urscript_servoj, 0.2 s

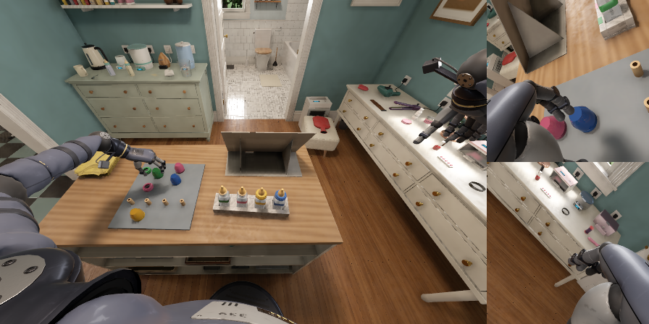R joints 103 56 -92 83 59 -100 85, 604 -453 405, 0 0 -100, 43 -90 0, 96, tips 15 -12 123, 21 106 124, 4 106 125, -13 107 122, -28 104 102. L joints 56 70 -75 59 129 -65 -89, 498 510 130, 0 -1 -100, -49 87 -1, 57, tips 15 -10 125, 24 -83 126, 6 -83 126, -10 -40 66, -22 -40 59. Torso joints 845. Base. Camera 128 16 705, 66 14 -74, 20 -98 0
servoj([1.8051, 0.9728, -1.5983, 1.4437, 1.0229, -1.7427, 1.4882]) # right
rq_move(0) # right
set_thumb([0.015, -0.012, 0.123]) # right
set_index([0.021, 0.106, 0.124]) # right
set_middle([0.004, 0.106, 0.125]) # right
set_ring([-0.013, 0.107, 0.122]) # right
set_little([-0.028, 0.104, 0.102]) # right
servoj([0.9845, 1.2294, -1.3036, 1.0371, 2.2590, -1.1295, -1.5545]) # left
rq_move(103) # left
set_thumb([0.015, -0.010, 0.125]) # left
set_index([0.024, -0.083, 0.126]) # left
set_middle([0.006, -0.083, 0.126]) # left
set_ring([-0.010, -0.040, 0.066]) # left
set_little([-0.022, -0.040, 0.059]) # left
set_torso([0.845])
set_base([0.000, 0.000, 0.0000])

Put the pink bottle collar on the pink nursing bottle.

servoj([1.8047, 0.9719, -1.5987, 1.4419, 1.0224, -1.7419, 1.4876]) # right
servoj([0.8929, 1.2296, -1.2658, 0.8888, 2.3352, -1.1031, -1.6284]) # left
set_thumb([0.015, -0.011, 0.125]) # left
set_little([-0.021, -0.040, 0.058]) # left
set_base([0.000, 0.000, 0.0001])
